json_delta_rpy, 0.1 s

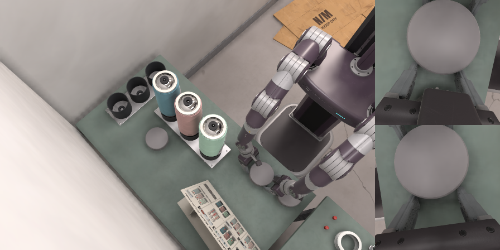R 450 -63 19, 0 41 -91, 100 0 0, 72. L 450 67 20, 1 -41 -91, -100 -1 0, 73. Base. Camera 888 3 1574, -22 -27 -94, -71 70 -4

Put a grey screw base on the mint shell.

{"right": {"position": {"x": 0.1, "y": 0.2, "z": 2.6}, "grip": 0.76}, "left": {"position": {"x": 0.0, "y": 0.2, "z": 2.6}, "grip": 0.77}}
